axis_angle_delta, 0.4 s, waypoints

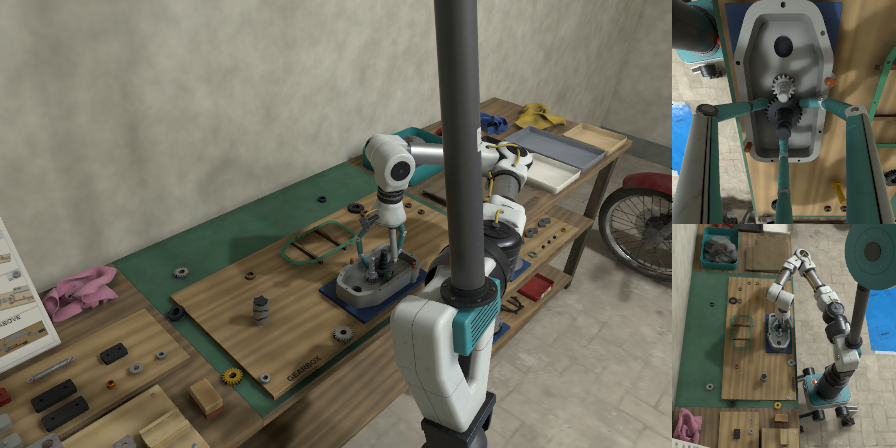R 355 -263 58, 0 0 -100, 78 -63 0, 54, tips 0 -34 199, 29 16 199, -29 17 199. Base. Camera -138 632 872, 48 -67 -56, -80 -60 3

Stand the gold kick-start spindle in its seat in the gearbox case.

position: -0.1 0.0 0.4; gripper: 6.1; thumb: 0.0 -0.3 0.0; index: 0.3 0.2 0.0; middle: -0.3 0.2 0.0
base: 0.0 0.0 0.0
